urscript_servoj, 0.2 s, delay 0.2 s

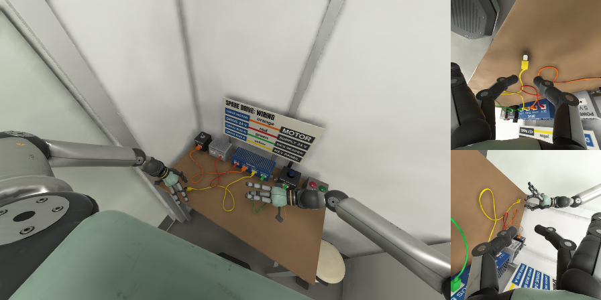R joints 42 43 -75 95 -35 26 16, 429 19 180, -12 93 -35, -30 30 90, 29, tips 0 -24 145, 23 102 129, 0 23 147, -23 102 130. L joints 61 76 -109 98 -24 7 -45, 419 375 62, 22 -41 -88, 88 48 0, 26, tips 0 22 145, 23 -103 129, 0 -21 146, -23 -100 131. Torso joints 912. Base. Camera 127 29 816, 61 23 -76, 35 -94 0
servoj([0.7358, 0.7490, -1.3115, 1.6504, -0.6147, 0.4600, 0.2723]) # right
rq_move(196) # right
set_thumb([0.000, -0.024, 0.145]) # right
set_index([0.023, 0.102, 0.129]) # right
set_middle([0.000, 0.023, 0.147]) # right
set_ring([-0.023, 0.102, 0.130]) # right
servoj([1.0637, 1.3309, -1.8975, 1.7150, -0.4162, 0.1211, -0.7796]) # left
rq_move(203) # left
set_thumb([0.000, 0.022, 0.145]) # left
set_index([0.023, -0.103, 0.129]) # left
set_middle([0.000, -0.021, 0.146]) # left
set_ring([-0.023, -0.100, 0.131]) # left
set_torso([0.912])
set_base([0.000, 0.000, 0.0000])

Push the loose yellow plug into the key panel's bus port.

servoj([0.7357, 0.7485, -1.3121, 1.6471, -0.6151, 0.4624, 0.2702]) # right
set_thumb([0.000, -0.025, 0.144]) # right
set_index([0.023, 0.101, 0.130]) # right
set_middle([0.000, 0.022, 0.147]) # right
servoj([1.0380, 1.3064, -1.9016, 1.6892, -0.3880, 0.1208, -0.7817]) # left
set_index([0.023, -0.102, 0.129]) # left
set_ring([-0.023, -0.103, 0.129]) # left
set_base([0.000, 0.000, 0.0001])
